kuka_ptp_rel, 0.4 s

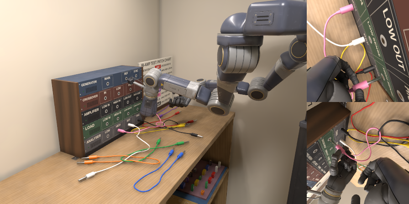R joints 7 49 -45 43 111 -78 77, 539 102 991, -25 88 41, 3 43 -90, 12, tips 17 28 107, 17 66 108, 6 44 75, -10 40 66, -21 39 60. L joints -34 48 66 85 -24 -88 99, 602 205 913, 68 -54 -50, 23 -49 84, 2, tips 19 -34 106, 18 -58 108, 7 -45 62, -10 -43 56, -22 -42 50. Torso joints 614. Base. Camera -395 833 1311, 80 -53 -28, -56 -83 -1

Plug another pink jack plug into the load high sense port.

R: PTP_REL {A1 0.02, A2 -0.02, A3 -0.01, A4 0.06, A5 -0.01, A6 0.01, A7 0.02}
L: PTP_REL {A1 1.27, A2 0.78, A3 -0.38, A4 -1.72, A5 -0.21, A6 0.82, A7 0.05}
L: GRIP(0.0)
